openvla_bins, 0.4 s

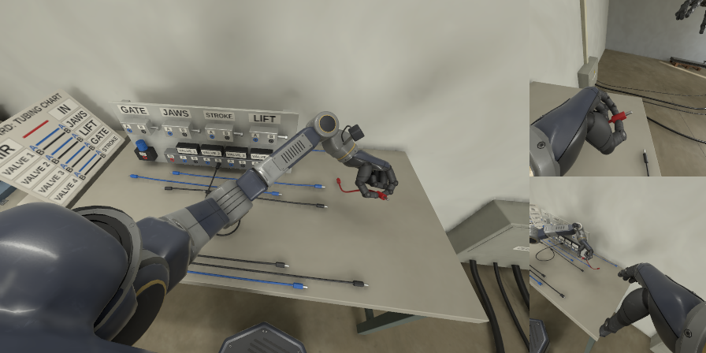R 581 140 199, -40 45 80, -12 -89 45, 96, tips 15 -12 123, 21 106 124, 4 106 125, -13 107 122, -28 104 102. L 295 58 532, 19 98 3, -98 19 -12, 2, tips 19 -34 106, 18 -58 108, 6 -45 62, -10 -44 55, -22 -42 51. Base. Head 25 48. Camera 1513, 0 -67 -74

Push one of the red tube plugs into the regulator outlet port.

128 128 128 128 128 128 255 128 128 128 128 128 128 128 128 128 128 128 128 128 128 128 117 68 85 96 107 93 0 128 128 128 128 128 128 128 128 128 128 128 128 128 128 128 128 128 128 128 128
